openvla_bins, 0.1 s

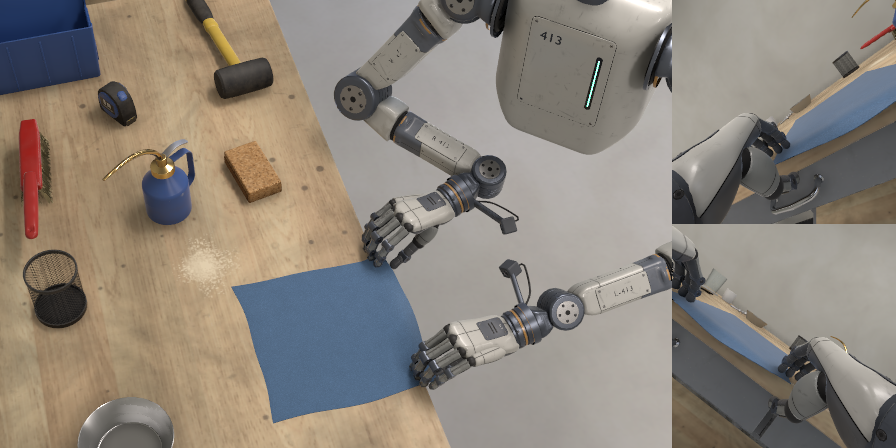R 85 59 1819, -59 74 32, -62 -16 -77, 37, tips 15 20 125, 21 71 125, 4 73 126, -12 74 122, -28 76 109. L 142 223 1684, -65 66 39, 66 23 71, 36, tips 15 -21 124, 21 -71 125, 4 -72 126, -12 -74 122, -28 -76 109. Camera 1436, 1 -64 -77

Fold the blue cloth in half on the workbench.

128 129 128 121 120 134 95 128 128 128 128 128 128 128 128 128 128 128 128 128 128 128 128 129 128 123 118 135 97 128 128 128 128 128 128 128 128 128 128 128 128 128 128 128
